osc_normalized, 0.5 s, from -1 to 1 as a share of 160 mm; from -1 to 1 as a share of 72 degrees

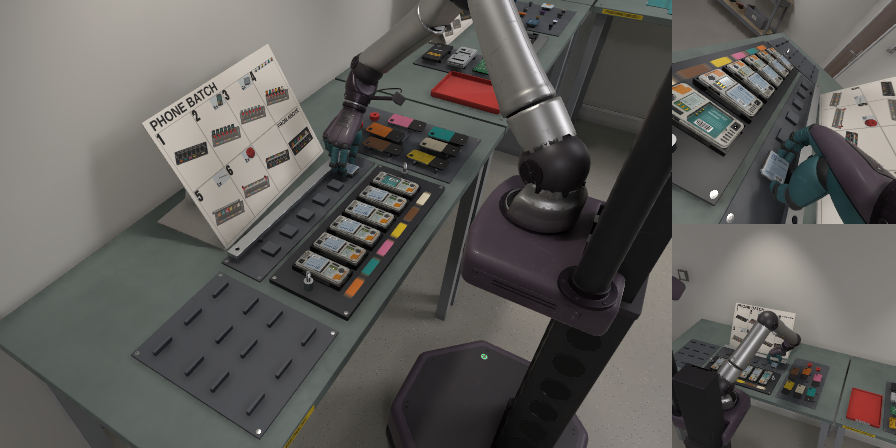R 520 -73 10, 0 0 -100, 0 100 0, 32, tips 15 23 124, 23 70 125, 7 70 125, -10 41 58, -21 40 53. Camera 5 819 737, 39 -64 -67, -85 -52 0

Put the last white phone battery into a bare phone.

[-0.009, 0.006, 0.116, 0.000, 0.000, 0.000, 0.63, 0.000, 0.000, 0.000, 0.000, 0.000, 0.000, 0.000, 0.000, 0.000, -0.005, 0.009, -0.011, -0.005, 0.011, -0.011]
